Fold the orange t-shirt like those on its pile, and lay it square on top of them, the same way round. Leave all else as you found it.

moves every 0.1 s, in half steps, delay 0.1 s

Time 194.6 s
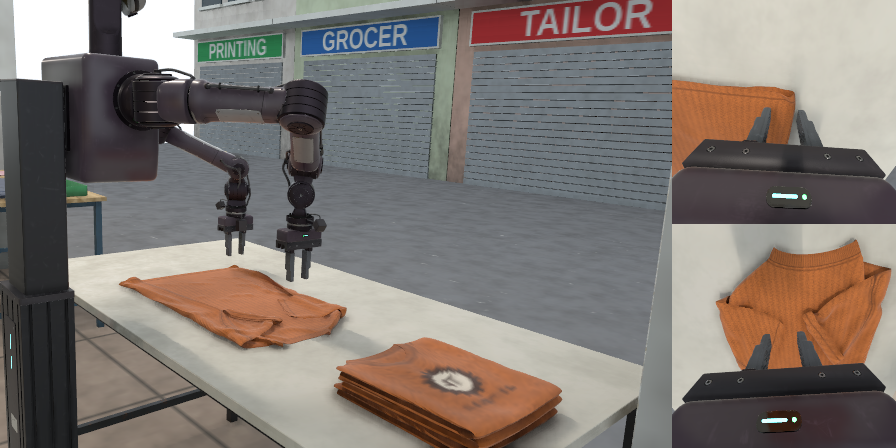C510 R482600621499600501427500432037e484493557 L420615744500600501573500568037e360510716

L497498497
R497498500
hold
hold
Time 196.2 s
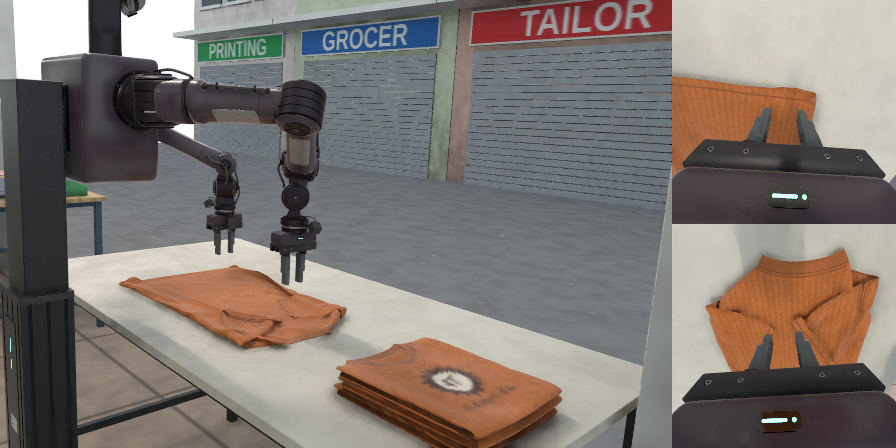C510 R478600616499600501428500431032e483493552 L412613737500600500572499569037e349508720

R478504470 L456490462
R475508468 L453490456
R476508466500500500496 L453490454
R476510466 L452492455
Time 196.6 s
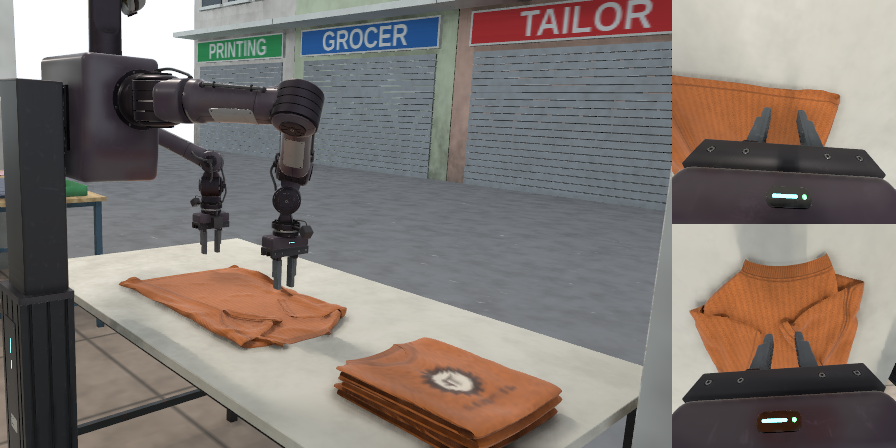C510 R473602609499600501428500431026e482494547 L401611728500600500572499569037e337507722

R478512468 L452492455
R476514466 L450496454
R475516465500500500495 L450498454e462490498
R473518464e488518474 L450498454
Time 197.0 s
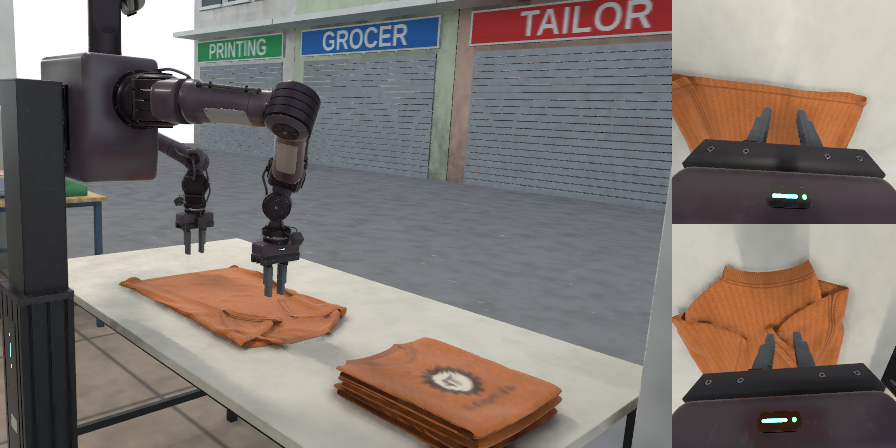C510 R469604602499600501428500431026e480495541 L392609719500600500572500569037e326506722

R473518464e487520473 L450498454
R473518464e487516473 L450500454
R475520465501500498496e488508477 L452500455
R475522468e490508481 L452502455
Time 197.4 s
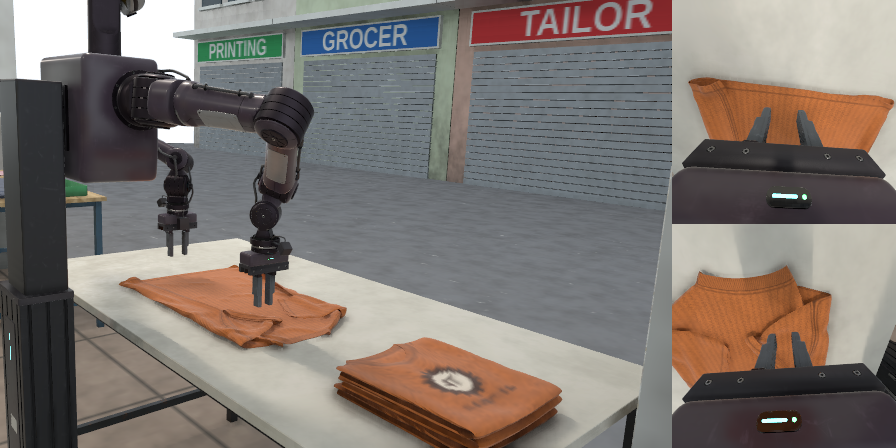C510 R462609594499600501428500431017e477499534 L380609708500600500572500569037e317504721

R477522469e490510478 L453504456
R478522468 L455506458
R479522469500500500496 L456504459
R480524472 L458504460
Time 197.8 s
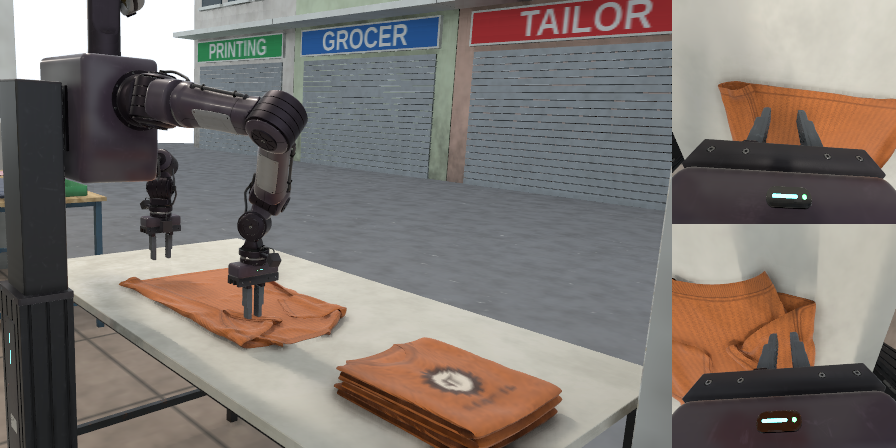C510 R458614588500600501428501431017e475500529 L371610700500600500572500569037e309504719

R481524473e491510486 L461506463
R480522474e491510486 L465506467
R483520474e491508489 L468506470
R486518480 L471506475
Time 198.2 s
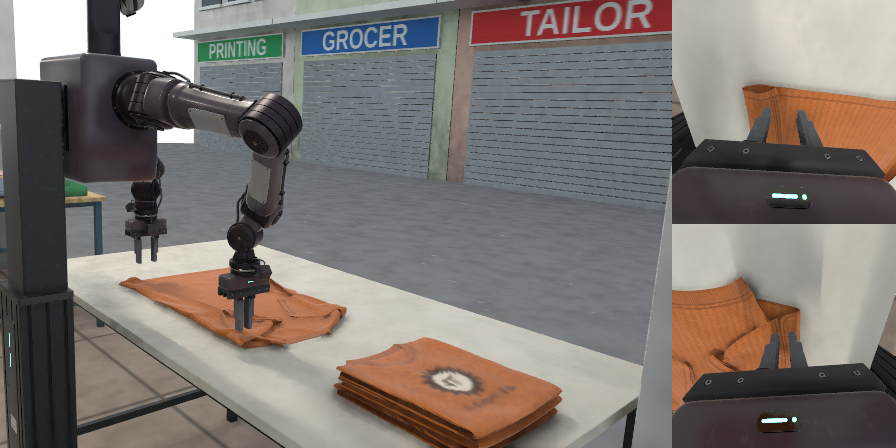C510 R453620581499600501428500431013e472502526 L361612691500600500572500569037e303504716

R489514482500500500503 L476504476
R494508489 L485502487
L495500496
R500500500500500500497
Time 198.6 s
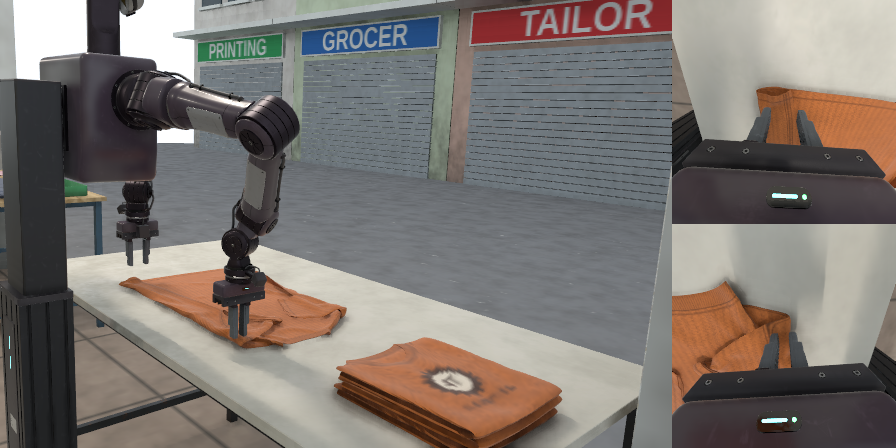C510 R451622578500600501428500431016e471503524 L357613688500600500572500569037e299504715

hold
R497498500
hold
hold
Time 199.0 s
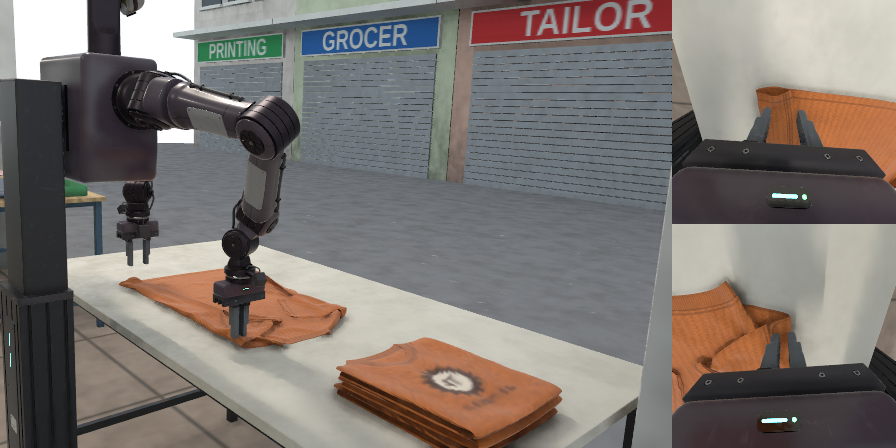C510 R451622579499600501428500431011e471503524 L357613688500600500572500569037e299504715

hold
hold
hold
L500500500
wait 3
R500500500
R502500501
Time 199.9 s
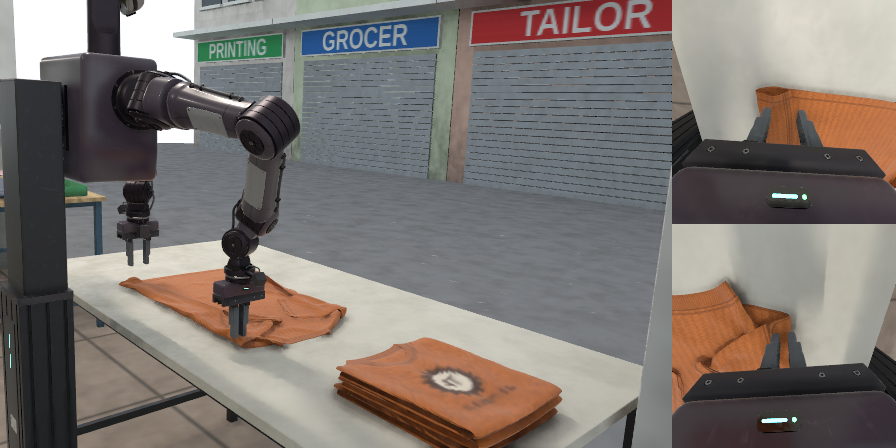C510 R451622579499600501428500431011e471503524 L357613688500600500572500569037e300504715

R503500503
R503502503
R502502501
hold
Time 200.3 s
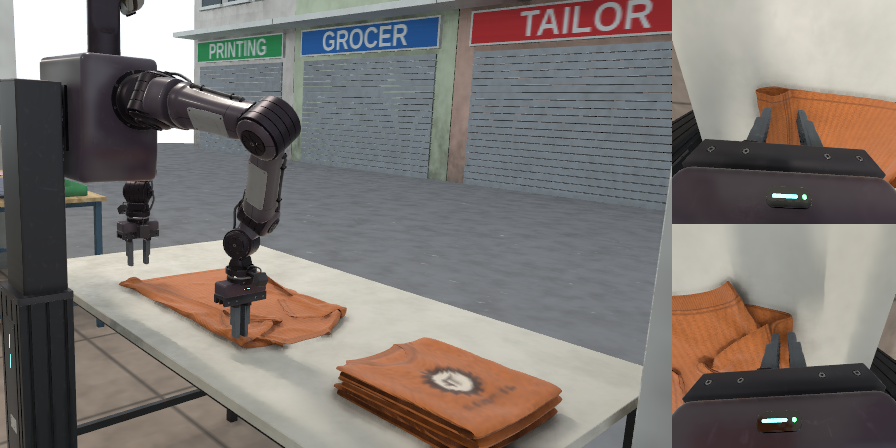C510 R452623579499600501428500431011e472503525 L357613688500600500572500569037e300504715

R498500499
R498502499
hold
hold
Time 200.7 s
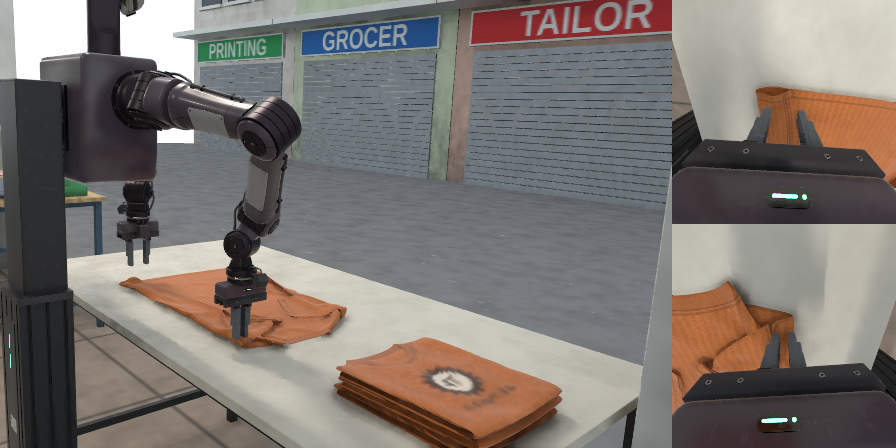C510 R452623579499600501428500431011e472504525 L357613688500600500572500569037e300504715

R498502499
R497502495
R495500490
R494500489
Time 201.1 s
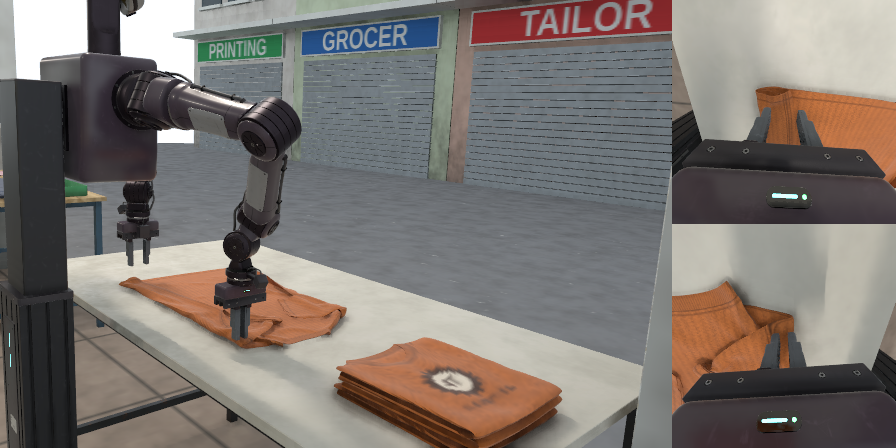C510 R452624579499600501428500431011e472504525 L357613688500600500572500569037e300504715

R492502488
R492502488
R492502488
R492500485
